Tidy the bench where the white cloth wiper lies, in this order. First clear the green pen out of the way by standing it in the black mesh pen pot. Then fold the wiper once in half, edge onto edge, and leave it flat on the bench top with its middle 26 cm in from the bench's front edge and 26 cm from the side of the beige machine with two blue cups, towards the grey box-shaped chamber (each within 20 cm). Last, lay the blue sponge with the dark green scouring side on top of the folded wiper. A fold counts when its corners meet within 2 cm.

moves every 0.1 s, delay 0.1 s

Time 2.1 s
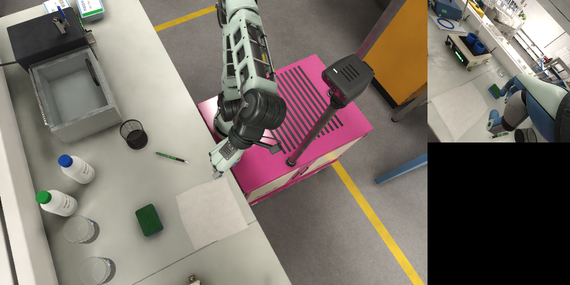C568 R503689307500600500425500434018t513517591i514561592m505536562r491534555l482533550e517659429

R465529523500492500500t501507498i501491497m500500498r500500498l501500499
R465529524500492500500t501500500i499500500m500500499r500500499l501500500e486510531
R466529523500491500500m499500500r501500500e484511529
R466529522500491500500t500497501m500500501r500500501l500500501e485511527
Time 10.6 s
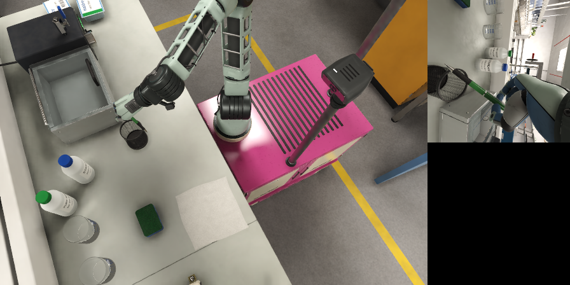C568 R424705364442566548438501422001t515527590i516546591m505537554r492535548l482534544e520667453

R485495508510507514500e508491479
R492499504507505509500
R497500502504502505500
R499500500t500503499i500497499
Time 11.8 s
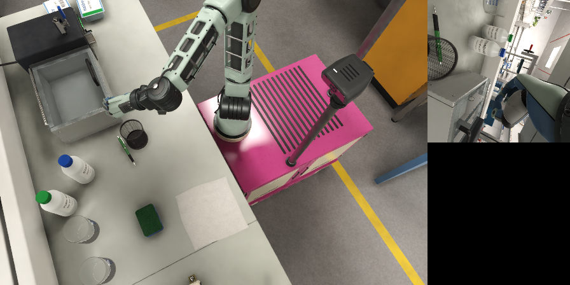C568 R418703367436547561431500428000t514534590i516543591m506536561r492534555l482533549e523663444

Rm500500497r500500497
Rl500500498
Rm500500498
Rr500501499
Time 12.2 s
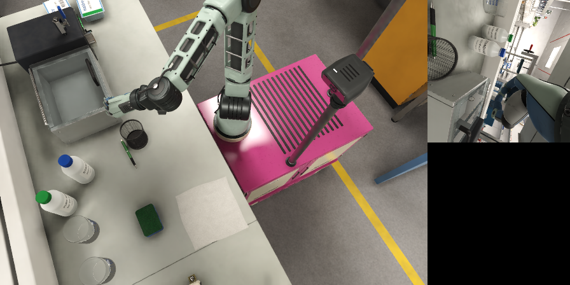C568 R418703367436547561431500428000t514533590i517542591m506536558r492534552l482533547e523663444

hold
R501501498499500499500t500500499i500500499
R502504494497501498500t500494500i499508500m500500502r500500501l500500501
R504510487494503495500t500487501i499516500m500500504r500499503l500500503
R506518479490505492500t499486501i497517500m500500504r500499504
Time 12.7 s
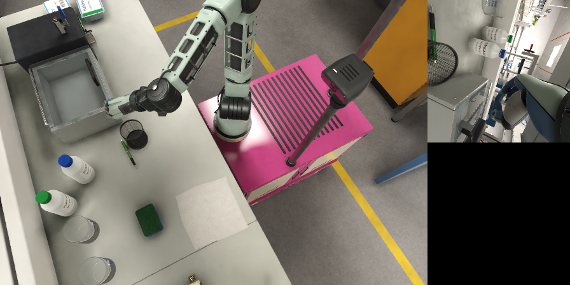C568 R418705366438551560430499429000t514531590i516546591m506536559r492534552l482533547e523663443

R508524473487506489500t500489501r500499502l500499502
R509529468484507487500t500495500r500500501l500500501
R509532466482508485500
R509532465482508485500t500500499
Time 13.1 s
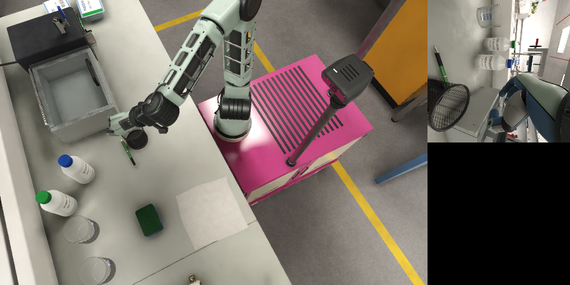C568 R422717353454572552423497436017t514518591i514561591m506536562r492533555l482533550e521659432

R509533467483507486500e493495471
R508534470484506487500
R507535476486505489500
R505537484490505491500
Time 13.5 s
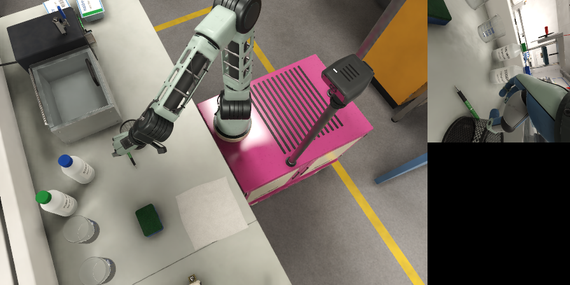C568 R425733338476590535416498446017t514518590i514561591m506536562r492534555l482533550e518657418

R503536492493503494500
R502533496496501497500
R501526500498501499500
R501517501499501499500
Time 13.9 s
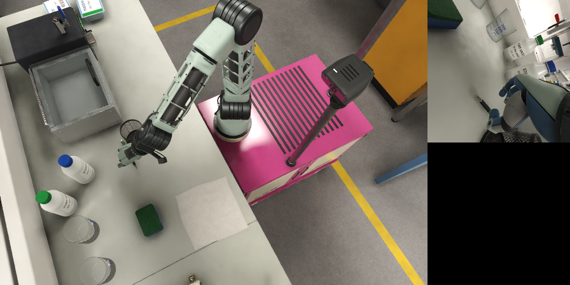C568 R426750335484595528414500449017t514518590i514561591m506536562r492534555l482533550e518657406

R500508501
R500503500499500500500
R501500500
hold
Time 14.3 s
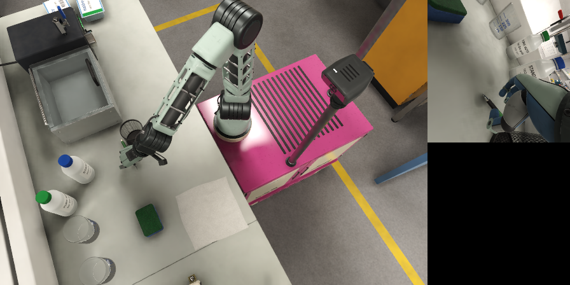C568 R426753335485595527414500450017t514518590i514561591m506536562r492534555l482533550e518657404

hold
hold
hold
R500499501
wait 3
R501500500
R500502501
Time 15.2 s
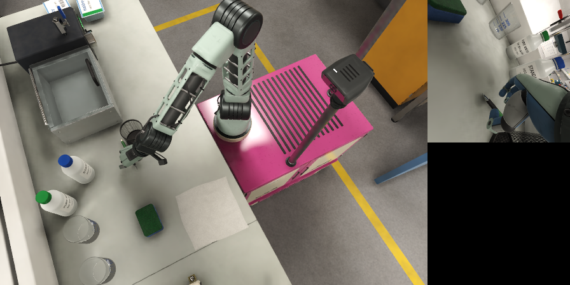C568 R426753335484595527414500450017t514518590i514561591m506536562r492534555l482533550e518657404

R499504501
R498504501
R498504501
R499504501
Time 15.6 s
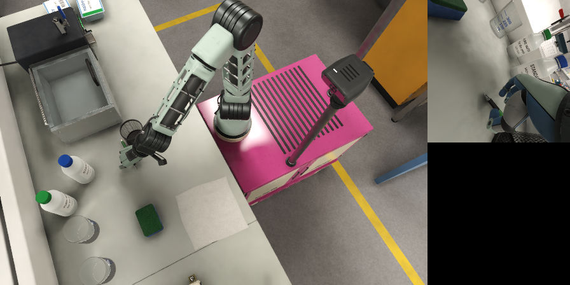C568 R425754335485595527414500450017t514518590i514561591m506536562r492534555l482533550e518657402

R500504500
R500505500
R500505501
R501505501
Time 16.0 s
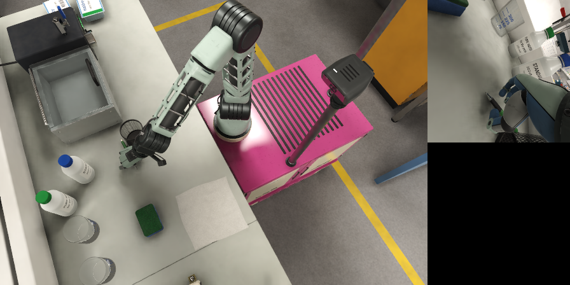C568 R425757335484595527414500450017t514518590i514561591m506536562r492534555l482533550e518657400

R501505500
R501504500
R501504500
R501499500i500500501
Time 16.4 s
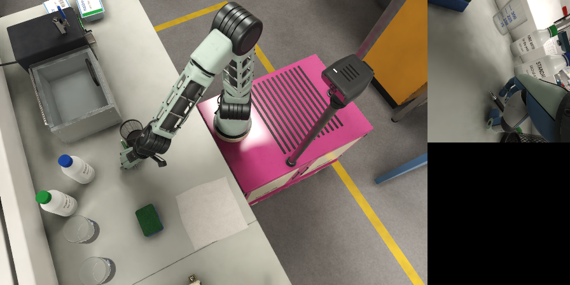C568 R425759335484595526414500450017t514518590i514561590m506536562r492534555l482533550e517657398

R501498500t500499501
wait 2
Ri500500501
hold
Rt501505500i501495501
Ri501495500
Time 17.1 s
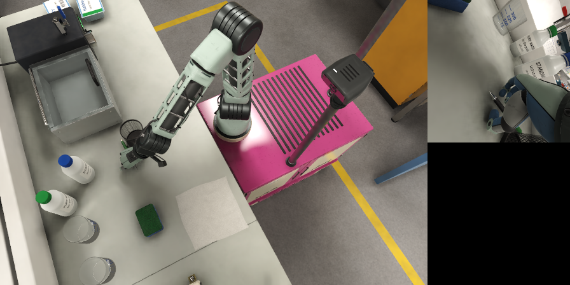C568 R425759335484595527414500450018t514518591i514560591m506536562r492534555l482533550e517657399

Ri501495500
Ri500495500
Rt500502500i500495500
Ri500495500
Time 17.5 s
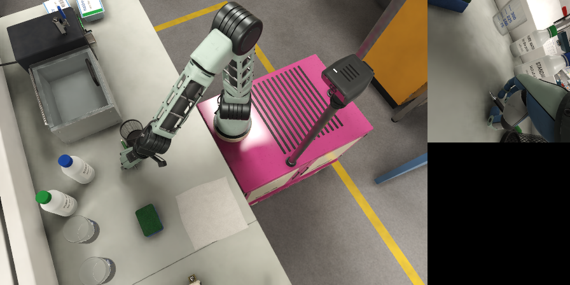C568 R425759335484595526414500450010t515523591i515554591m506536562r492534555l482533550e517657399

Rt500503500i501495500
Rt500503500i501495501
R501500501t500504500i501496501
Ri500496501
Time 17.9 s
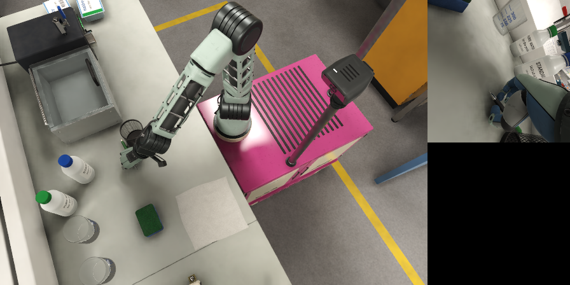C568 R425759335484595527414500450005t515525591i516549591m506536562r492534555l482533550e517657399

Rt500503500i500495500
Rt500500499i500499499
R501500500t500502498i500498498m500500499r500500499l500500499
Rt501503498i501497498m500500497r500500497l501500498
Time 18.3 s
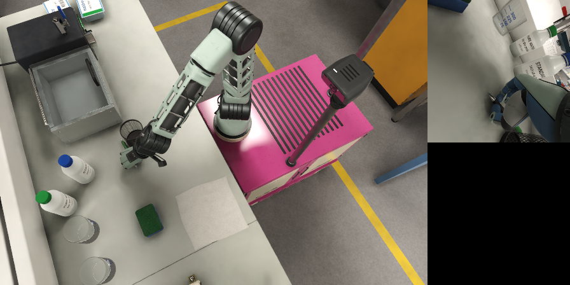C568 R425758335484595526414500450001t514527591i516546592m506536562r492534555l482533550e517657399

Rt501504498
Rt500502500i500498500m500500497l501500498
Rm500500498r500501498l500500498
Rm500500498
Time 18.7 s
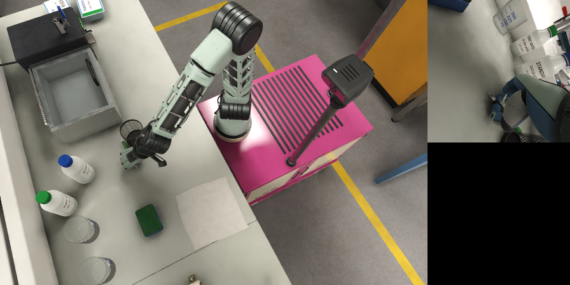C568 R425759335484595527414500450001t515527590i516545591m506536559r492533552l483533548e517657399

Rt500503499l500501499
R501499500
R502498498t501504499i501497499
R505497493t500503499
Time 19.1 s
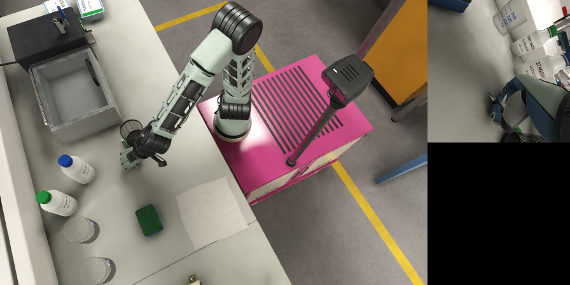C568 R425759335485595527414500450001t514527590i516545591m506536557r492534551l482534546e517657399

R509497487
R513497481
R517497475
R519498471
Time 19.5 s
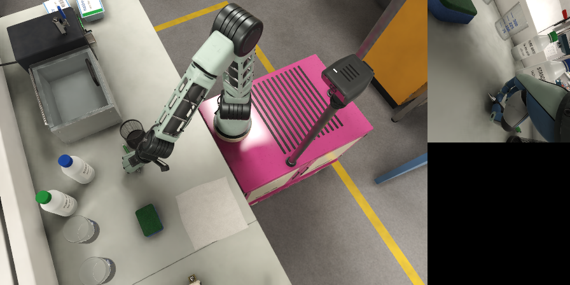C568 R429758328484595527414500450001t514528590i516545592m506536557r492534551l482534546e518657396

R520499470
R519500472
R515501477
R512501483
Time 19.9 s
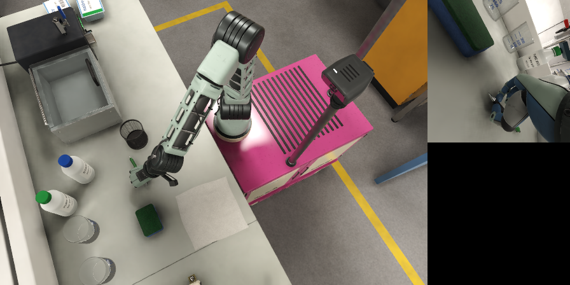C568 R436758316484595527414500450000t514528590i516545592m506536557r492534551l482534546e519658389

R508500489
R504500495
hold
R501499500
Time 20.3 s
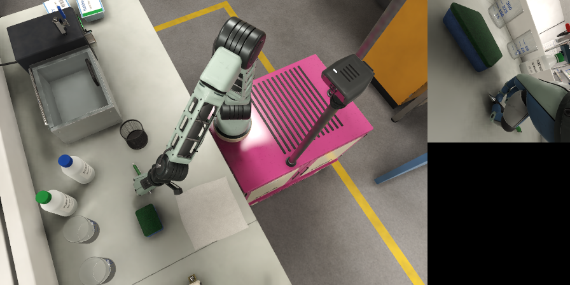C568 R439758311484595527414500450000t514528590i516545592m506536557r492534551l482534546e519658387

hold
hold
Rt501501500i500498499
Rt500501500i500499500
Rt500499500i500501500
